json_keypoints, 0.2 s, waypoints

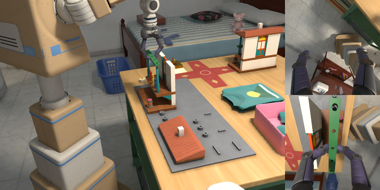R 383 -283 1023, 0 0 -100, -76 65 0, 15, tips 0 -15 145, 0 17 146. L 358 309 1109, 0 0 -100, 0 -100 0, 126, tips 0 75 146, 0 -74 147. Base. Camera -569 -993 1457, 68 56 -47, 61 -79 -7
{"right": {"points": [383.7, -282.5, 1142.6, 396.8, -294.1, 1022.6, 369.8, -271.2, 1022.6], "thumb": [0.0, -15.4, 145.5], "index": [0.0, 16.6, 146.0]}, "left": {"points": [357.8, 308.8, 1229.0, 357.6, 235.6, 1109.1, 357.5, 381.7, 1108.9], "thumb": [0.0, 74.6, 146.0], "index": [0.0, -74.1, 146.5]}, "base": [0.0, 0.0, 0.000]}

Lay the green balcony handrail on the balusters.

{"right": {"points": [383.1, -283.1, 1137.3, 390.8, -289.9, 1017.3, 374.8, -276.3, 1017.3], "thumb": [0.0, 3.9, 135.7], "index": [0.0, -14.0, 131.0]}, "left": {"points": [357.8, 308.8, 1229.0, 357.7, 235.7, 1109.0, 357.6, 381.8, 1108.9]}}
